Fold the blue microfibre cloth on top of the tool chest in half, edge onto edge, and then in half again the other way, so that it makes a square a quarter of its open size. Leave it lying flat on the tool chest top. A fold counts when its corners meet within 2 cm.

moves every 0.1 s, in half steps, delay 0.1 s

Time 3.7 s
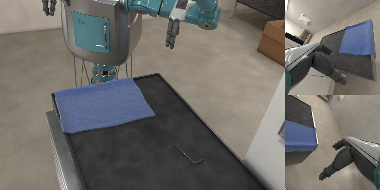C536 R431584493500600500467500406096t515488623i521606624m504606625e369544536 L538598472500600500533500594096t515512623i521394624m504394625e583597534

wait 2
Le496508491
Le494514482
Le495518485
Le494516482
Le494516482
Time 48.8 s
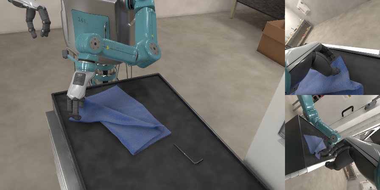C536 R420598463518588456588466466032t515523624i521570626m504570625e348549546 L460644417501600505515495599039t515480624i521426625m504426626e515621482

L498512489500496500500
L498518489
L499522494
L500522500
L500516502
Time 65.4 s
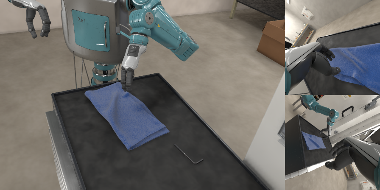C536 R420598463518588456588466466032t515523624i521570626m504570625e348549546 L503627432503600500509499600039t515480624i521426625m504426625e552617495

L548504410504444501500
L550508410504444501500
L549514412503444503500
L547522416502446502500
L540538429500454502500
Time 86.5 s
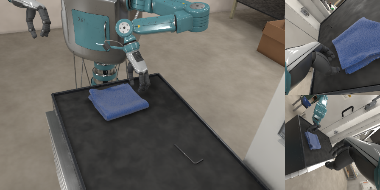C536 R420598463518588456588466466032t515523624i521570626m504570625e348549546 L507645461500600500433500574035t515478624i521428625m504429625e561585495

L490498492
L488498489
L488500491
L489500494
L493500494
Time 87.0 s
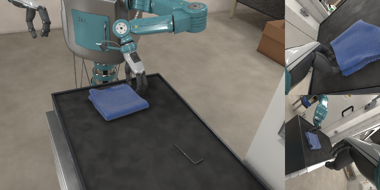C536 R420598463518588456588466466032t515523624i521570626m504570625e348549546 L504645459500600500433500574035t515478624i521428625m504429625e558584492

L495500497
L498500500
L503498503
L509498506
L510498508
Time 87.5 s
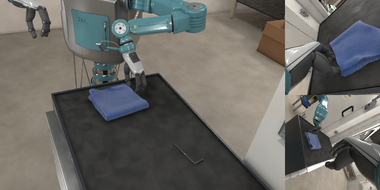C536 R420598463518588456588466466032t515523624i521570626m504570625e348549546 L505645459500600500433500574035t515478624i521428625m504429625e558584492

L510496508
hold
hold
L500500500502500498500
hold
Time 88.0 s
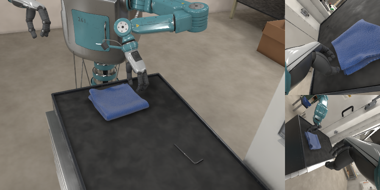C536 R420598463518588456588466466032t515523624i521570626m504570625e348549546 L506644460500600500433500574035t515478624i521428625m504429625e559584494

hold
L500490500
L498480498498502502500
L488480489
L478488481
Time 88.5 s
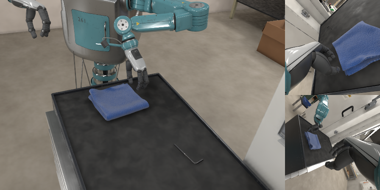C536 R420598463518588456588466466032t515523624i521570626m504570625e348549546 L505641459500600500434500575035t515478624i521428625m504429625e559583493

L472500478
L476510478
L486518487e481498486
L495520495
L498514500
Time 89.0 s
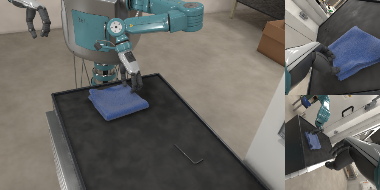C536 R420598462518588457588466466032t515523624i521570626m504570625e348549546 L500644455500600500434500575035t515478624i521428625m504429625e553583489

L500508500
L500506500
hold
Lt500500501i501500501
hold
L500500500
L498500502t500501500
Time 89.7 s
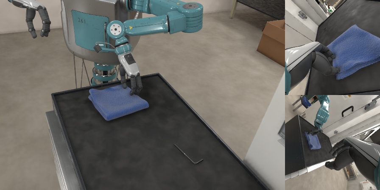C536 R420598463518588456588466466032t515523624i521570626m504570625e348549546 L500645455500600499434500575034t515477625i521429626m504429625e553583489

L495498503502498498500
L493498503
L493500503i500500499
L495500503
L495500503
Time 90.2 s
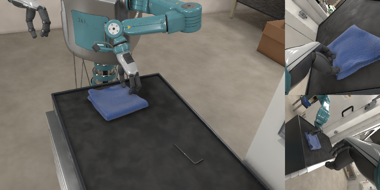C536 R420598463518588456588466466032t515523624i521570626m504570625e348549546 L499644455500600500433500574034t515477625i522429625m504429625e552583488

hold
Lt500502500
Li499499500
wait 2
L500492500i500500501
L502484502498502502500
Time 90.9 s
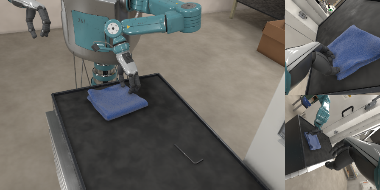C536 R420598463518588456588466466032t515523624i521570626m504570625e348549546 L498644456500600501433500574035t515478624i521428625m504429625e551583488

L509476504
L520470504500504500500t500499500
L531474507500504500500
L537482508500504500500
L525492505
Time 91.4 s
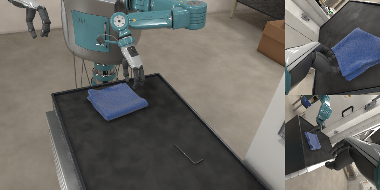C536 R420598463518588456588466466032t515523624i521570626m504570625e348549546 L504638457500600499436500576035t515478624i521428626m504429625e559582493

hold
L500500500
hold
L502496500500502500500
L513474497500508500500
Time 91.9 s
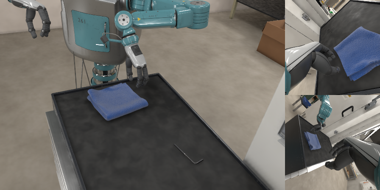C536 R420598463518588456588466466032t515523624i521570626m504570625e348549546 L506637457500600500436500577035t515478624i521428626m504429625e560582494

L528450492500516500500
L543440489500524500500
L550440488500526500500
L546450487500522500500
L537462490500518498500
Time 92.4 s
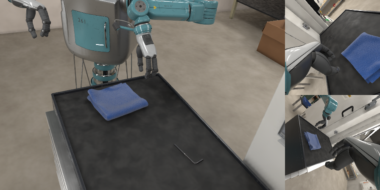C536 R420598463518588456588466466032t515523624i521570626m504570625e348549546 L516623454499600500452500588035t515478624i521428626m504429625e571582507

L522480494
L509494498500504500500
hold
hold
hold
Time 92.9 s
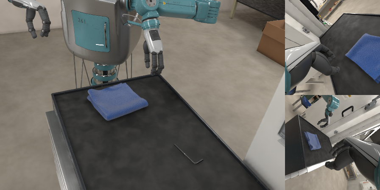C536 R420598463518588456588466466032t515523624i521570626m504570625e348549546 L519620454500600500457500590035t515478624i521428626m504429625e573583509

hold
hold
hold
hold
hold
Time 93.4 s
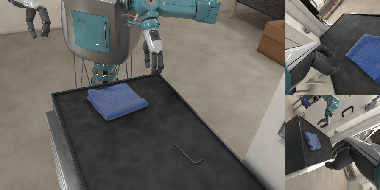C536 R420598463518588456588466466032t515523624i521570626m504570625e348549546 L519620454500600500457500590035t515478624i521428626m504429625e573583509

hold
